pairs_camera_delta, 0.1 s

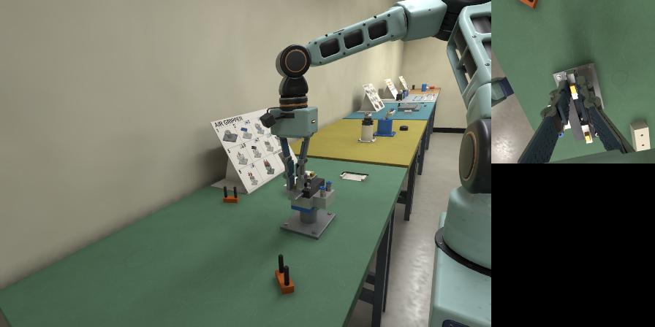R 123 47 656, 8 95 29, -79 -12 60, 13. Base. Camera 400, -8 -95 -30

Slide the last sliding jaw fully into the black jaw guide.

position x=+1 y=-1 z=+1 rotation rx=+0.4 ry=+0.3 rz=-0.2 grip=-13 | base forward=+0 left=+0 turn_left=+0.0
